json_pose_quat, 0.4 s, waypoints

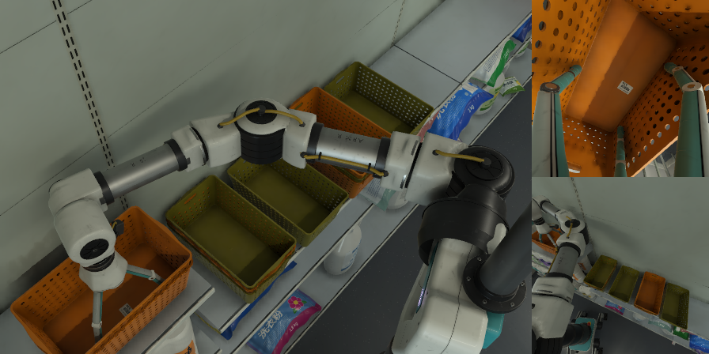R 583 137 338, 0 0 -100, -94 33 0, 175, tips 0 -89 202, 84 49 199, -84 49 200. Base. Camera 162 447 1443, 20 -53 -82, -92 -39 2
{"arm": {"position": [0.583, 0.137, 0.338], "rotation": [0.001, 0.580, -0.815, -0.002], "gripper": 0.175, "thumb": [0.000, -0.089, 0.202], "index": [0.084, 0.049, 0.199], "middle": [-0.084, 0.049, 0.200]}, "base": [0.000, 0.000, 0.000]}

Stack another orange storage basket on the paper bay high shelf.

{"arm": {"position": [0.583, 0.137, 0.334], "rotation": [0.000, 0.580, -0.815, -0.002], "thumb": [0.000, -0.110, 0.193], "index": [0.088, 0.061, 0.195], "middle": [-0.090, 0.063, 0.193]}}
